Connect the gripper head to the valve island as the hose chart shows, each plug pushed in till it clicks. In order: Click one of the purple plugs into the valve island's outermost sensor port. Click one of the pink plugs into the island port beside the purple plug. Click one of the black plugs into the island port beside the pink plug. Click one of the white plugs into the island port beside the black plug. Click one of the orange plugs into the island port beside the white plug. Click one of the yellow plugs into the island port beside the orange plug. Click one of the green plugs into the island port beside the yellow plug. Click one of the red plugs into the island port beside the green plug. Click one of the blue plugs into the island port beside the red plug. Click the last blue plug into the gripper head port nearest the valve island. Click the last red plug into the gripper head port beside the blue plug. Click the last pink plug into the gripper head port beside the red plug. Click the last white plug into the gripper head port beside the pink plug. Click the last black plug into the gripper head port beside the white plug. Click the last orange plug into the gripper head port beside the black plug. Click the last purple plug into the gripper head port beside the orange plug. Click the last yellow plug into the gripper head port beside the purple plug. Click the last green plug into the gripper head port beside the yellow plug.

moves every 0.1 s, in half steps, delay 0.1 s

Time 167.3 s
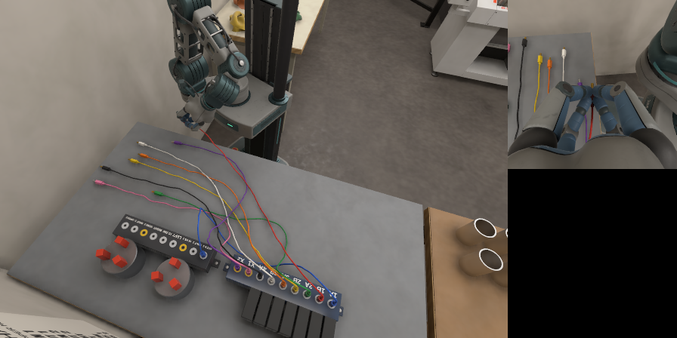C556 R443669420439574528577547543008t500488657i513500658m500515659r485500659e459578447

hold
Rm500480489r520500489
Rm500480488
Rm500479488r521500488
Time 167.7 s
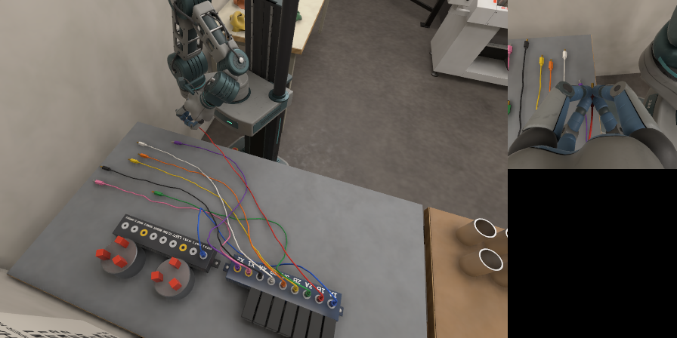C556 R443668420439574528577547543007t500488657i513500658m500514659r485500659e459578447

hold
R499500480495502495500m500479487r522500488
R499498453487506490500m500478487
R495498422475512480500r523500487
R492498400464518472500m500477486
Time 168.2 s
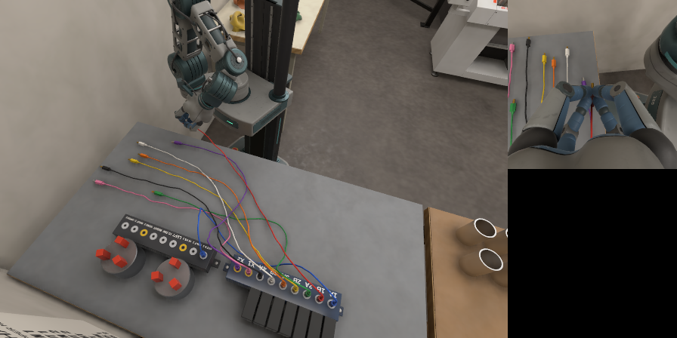C556 R443668414444579525581545537007t500488657i513500658m500514659r485500659e457578446

R490496389457522465500r523500486
R488496385453522463500r524500486
R488496385451522463500m500476485
R488496387451524463500r524500485
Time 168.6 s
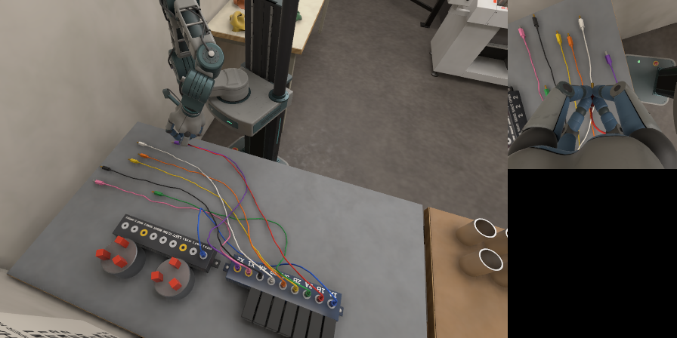C556 R442668390468594506594531511007t500488657i513500658m500514659r486500659e449578448

R488498389451524463500r525500485
R490502389451522463500m500475484
R492504390449522460500r525500484
R494504390449522460500r526500484
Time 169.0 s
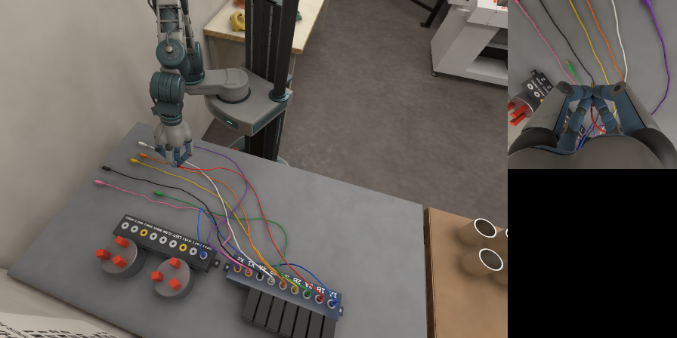C556 R440669366491597477599506488007t500488657i513500658m500514658r486500659e443580448

R496506390451522461500
R498510391451522461500m500474483r526500483e470534473
R502514389451524461500r527500483
R506518390451524463500m500473483
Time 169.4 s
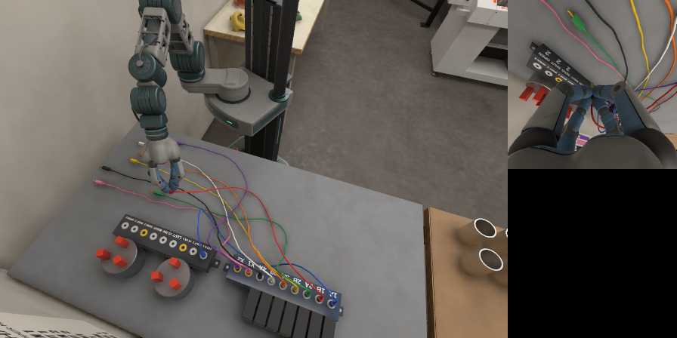C556 R440670342509583446593474475007t500488657i513500658m500514658r486500658e437586441

R511522395455520465500m500473482
R516526405460518470500r528500482
R523530423473512480500
R536536436485506490500m500472482
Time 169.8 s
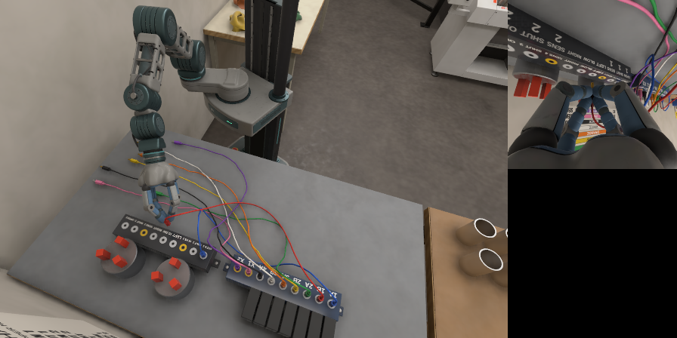C556 R442674320516561422580446474007t500488657i513500658m500514658r486500658e435595428

R547532452m500472481r529500481
R553520469
R553510481m500471481r530500481
R549508485m500471480r530500480
